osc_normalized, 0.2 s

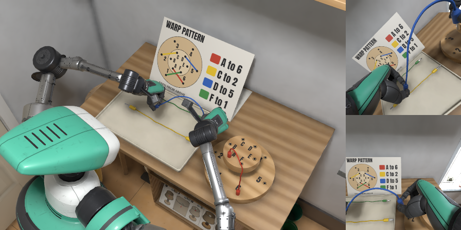R 541 -107 255, 12 57 -82, 99 -15 4, 2, tips 16 35 125, 16 59 126, 7 45 62, -10 43 56, -22 41 51. L 491 98 189, -8 -1 -100, -99 -6 8, 3, tips 16 -34 125, 16 -58 126, 7 -45 62, -10 -43 55, -22 -42 51. Base. Camera -52 -639 1356, 38 45 -80, 72 -69 -5

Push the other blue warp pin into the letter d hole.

[0.071, -0.136, 0.064, 0.047, -0.007, -0.058, 1.00, 0.000, 0.000, 0.000, 0.000, 0.000, 0.000, 0.000, 0.000, 0.000, 0.000, 0.000, 0.000, 0.000, 0.000, 0.000, 0.067, -0.145, 0.087, -0.125, -0.018, -0.022, 1.00, 0.000, 0.000, 0.000, 0.000, 0.000, 0.000, 0.000, 0.000, 0.000, 0.000, 0.000, 0.000, 0.000, 0.000, 0.000, 0.000, 0.000, 0.000]
